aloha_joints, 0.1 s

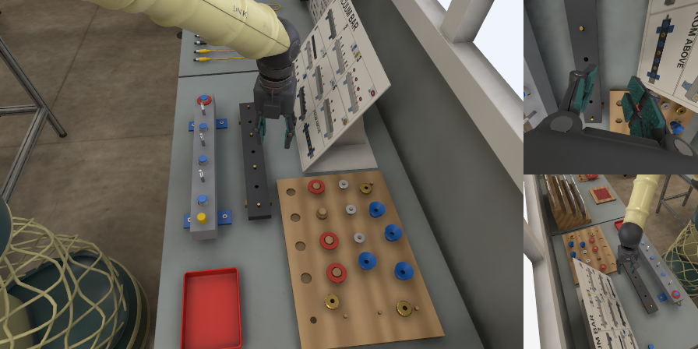R joints 139 16 14 96 -28 -49 -27, 793 -240 100, 0 0 -100, 72 -69 0, 51. Torso joints 530. Camera 485 -692 668, 31 52 -80, 84 -54 -3
[2.432, 0.277, 0.242, 1.668, -0.486, -0.860, -0.466, 0.45, 0.530]

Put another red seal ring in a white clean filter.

[2.412, 0.326, 0.209, 1.625, -0.511, -0.874, -0.495, 0.45, 0.530]
